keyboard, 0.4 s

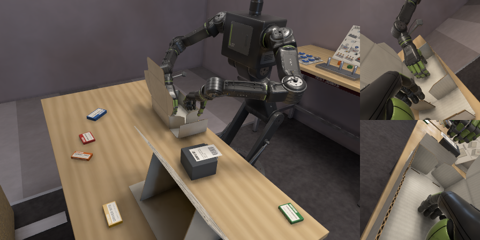R -22 712 1246, -1 100 -1, 28 -1 -96, 70, tips 15 3 124, 21 88 125, 4 88 125, -13 90 122, -28 91 108. L 94 592 1024, -8 99 12, 49 15 -86, 34, tips 15 -22 124, 21 -71 125, 4 -72 126, -12 -72 122, -27 -74 109. Base. Camera 729, 2 53 85, 100 -3 0

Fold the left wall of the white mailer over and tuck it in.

R> x2 L> d8 f4 s16 k3 e1 l2
